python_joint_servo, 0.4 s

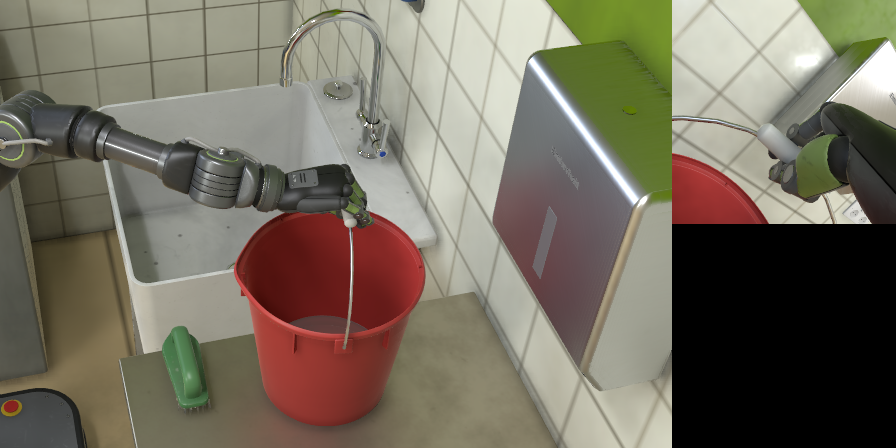R joints 150 11 -39 62 -107 31 114, 648 -427 1255, 59 -11 -80, 79 -15 60, 0, tips 16 42 111, 28 59 112, 5 50 111, -11 54 111, -28 72 99. Torso joints 755. Camera 239 -1465 2267, 25 69 -68, 95 -29 6
arm.servo_j([2.614, 0.184, -0.673, 1.083, -1.870, 0.544, 1.981])
arm.gripper.move(0.000)
arm.move_thumb(0.016, 0.042, 0.111)
arm.move_index(0.028, 0.059, 0.112)
arm.move_middle(0.005, 0.050, 0.111)
arm.move_ring(-0.011, 0.054, 0.111)
arm.move_little(-0.028, 0.072, 0.099)
torso.move(0.755)

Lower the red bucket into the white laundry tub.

arm.servo_j([2.635, 0.175, -0.676, 1.109, -1.870, 0.547, 1.974])
arm.move_thumb(0.023, 0.078, 0.087)
arm.move_index(0.022, 0.041, 0.104)
arm.move_middle(0.006, 0.047, 0.109)
arm.move_ring(-0.012, 0.049, 0.109)
arm.move_little(-0.028, 0.076, 0.099)
